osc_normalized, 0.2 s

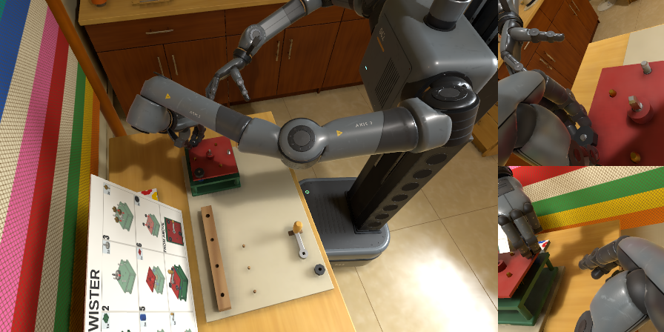R 527 -115 116, -9 80 -60, 100 9 -3, 96, tips 17 -13 122, 29 106 123, 6 107 125, -18 107 121. L 634 56 115, 0 0 -100, 60 80 0, 17, tips 18 -30 123, 25 -65 124, 6 -61 124, -14 -43 56. Base. Camera 508 615 827, -4 -55 -84, -100 4 2

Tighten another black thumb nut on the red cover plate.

[0.000, 0.000, 0.000, 0.000, 0.000, 0.000, -1.00, 0.000, 0.000, 0.000, 0.000, 0.000, 0.000, 0.000, 0.000, 0.000, 0.000, 0.000, 0.000, 0.000, 0.000, 0.000, 0.000, 0.000, 0.000, 0.95, 0.013, 0.020, 0.013, 0.000, 0.000, 0.000, 0.000, -0.011, 0.005, 0.000, 0.000, 0.000, 0.000, 0.000, 0.000]
